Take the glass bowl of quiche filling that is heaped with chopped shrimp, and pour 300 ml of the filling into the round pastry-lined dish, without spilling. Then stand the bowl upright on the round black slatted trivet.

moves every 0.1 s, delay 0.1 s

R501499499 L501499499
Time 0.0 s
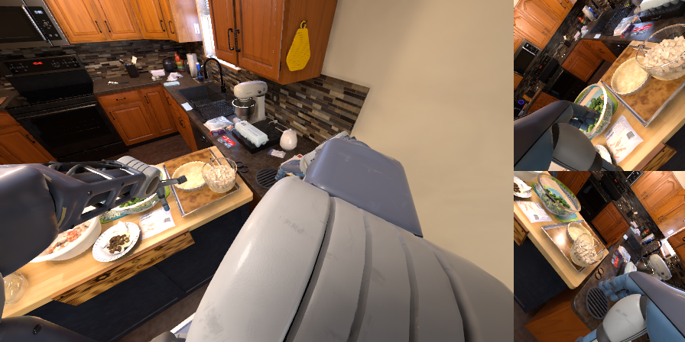C543 R523601342500600500445500583081t513490603i518589604m503589605r489590602e505525255 L421611340500600500555500417081t513510603i518411604m503411605r489410602e448523248

Rt506503501i500503499m500501500
Rt531522501i501508497m500508499r500503499
Rt549548489i503521488m500519496r499511496
Rt544570472i504527481m500530487r497524487
Rt511576460i504523481m500529483r496526483
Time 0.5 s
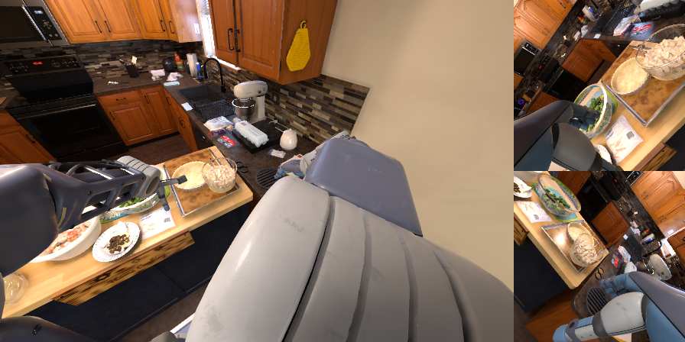C543 R523601342500600500445500583078t541507604i519597601m503598604r489593601e505525255 L421611340500600500555500417081t513510603i518411604m503411605r489410602e448523248

Rt490556468i502514486m500516489
Rt483530482i501504496m500510491r499507493
Rt489511493i500499501m501504497
Rt495503499i499484509m501493505r500496503 L500499499
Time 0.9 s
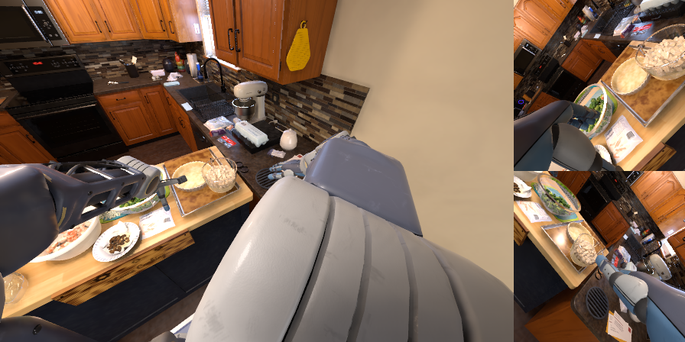C543 R523601342500600500445500583027t555582565i522618585m503625589r486618585e505525255 L421611340500600500555500417081t513510603i518411604m503411605r489410602e448523248

Rt501499501i498464510m501470513r501481511
Rt503496503i498456502m500452509r502463510
Ri498466494m500455499r503459503
Rt502497501r502468495
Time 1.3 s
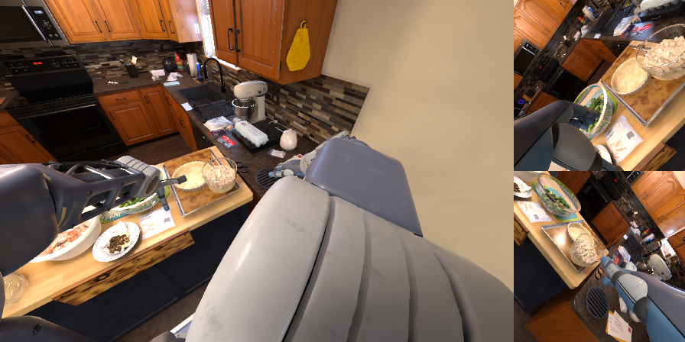C543 R523601342500600500445500583000t551584565i520585595m504599600r487600595e505525255 L421611340500600500555500417081t513510603i518411604m503411605r489410602e448523248

Rt503498500
Rt502499501m500496498r500493497
Rt502498501r500496498
Rt503490507m500499499
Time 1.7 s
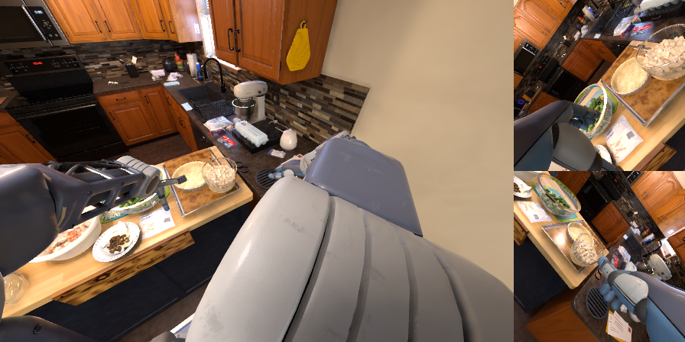C543 R523601342500600500445500583000t554581566i519568588m504572594r489568590e505525255 L421611340500600500555500417081t513510603i518411604m503411605r489410602e448523248

Rt501492505
Rt511485507
Rt523470506
Rt523468505
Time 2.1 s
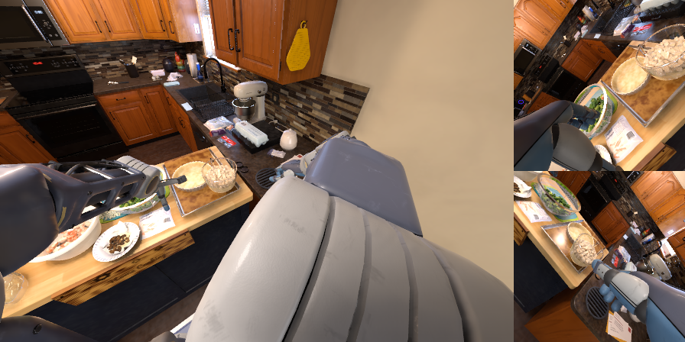C543 R523601342500600500445500583000t557572573i519568588m504571593r489566589e505525255 L421611340500600500555500417081t513510603i518411604m503411605r489410602e448523248

Rt516466504
Rt505467506
Rt501468505
Rt500469501
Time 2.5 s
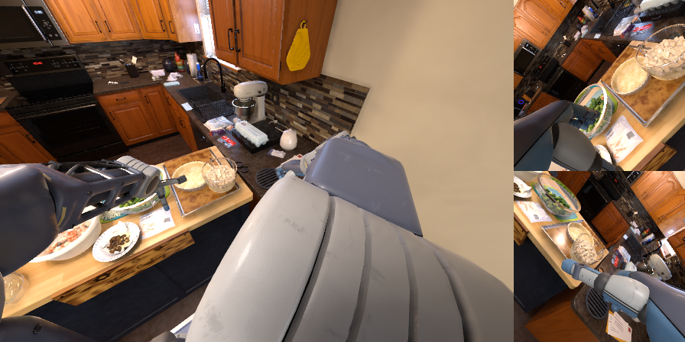C543 R523601342500600500445500583022t580534579i519568588m504571593r489566589e505525255 L421611340500600500555500417081t513510603i518411604m503411605r489410602e448523248

Rt495470501
Rt491470500
Rt490475500
Rt489483502
